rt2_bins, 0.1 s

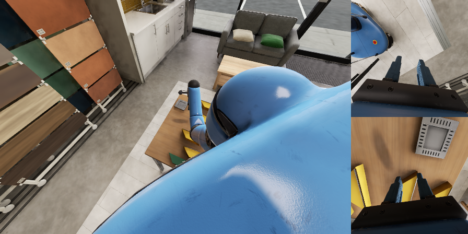R 445 -518 109, 0 0 -100, 65 -76 0, 38. L 91 532 36, 0 0 -100, 38 93 0, 40. Base. Camera 84 -46 854, 41 -36 -84, -66 -75 0

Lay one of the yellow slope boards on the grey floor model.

0 112 122 124 128 128 113 64 128 128 128 128 128 128 146 128 128 128
